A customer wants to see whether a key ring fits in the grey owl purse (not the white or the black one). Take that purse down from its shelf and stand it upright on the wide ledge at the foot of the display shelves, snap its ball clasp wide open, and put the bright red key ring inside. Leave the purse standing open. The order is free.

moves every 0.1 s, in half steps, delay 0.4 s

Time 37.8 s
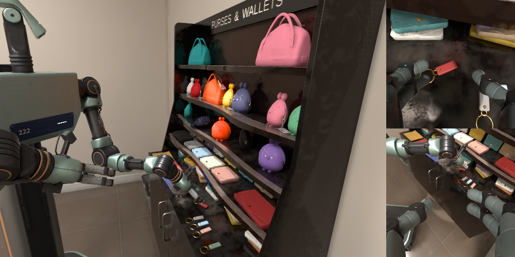C516 R442570376537556575593486465046t500468645i512531647m488531647e364587356 L510643467562575524535500406060t500539645i512462646m488463646e402603488

hold
hold
Lt500495500i500505500m500505500
hold
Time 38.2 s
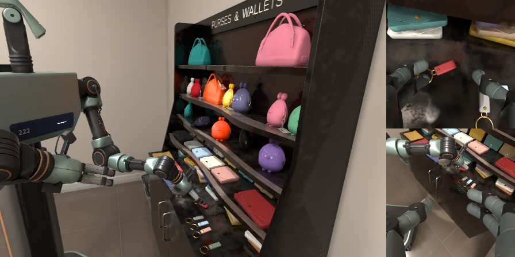C516 R442570376536556575593486465046t500468645i512531647m488531647e364587356 L510643467562575524535500406060t500539645i512462646m488463646e402603488

Lt500495500m500505500
Lt500495500i500505500m500505500
Lt500495500i500505500m500505500
Lt500495500m500505500
Lt500495500i500505500m500505500
Lt500495500i500505500m500505500
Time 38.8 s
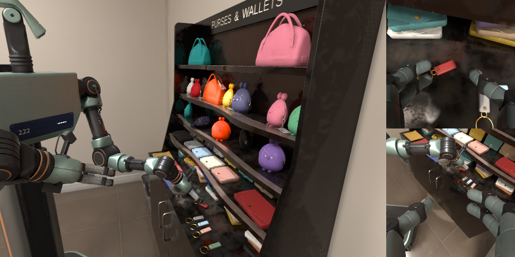C516 R442570376536556575593486465046t500468645i512531647m488531647e364587356 L510643467562575524535500406051t500534645i512466646m488467647e402603488

Lt500495500m500505500
Lt500495500i500504500m500505500
Lt500495500i500504500m500505500
Lt500495500i500504500m500505500
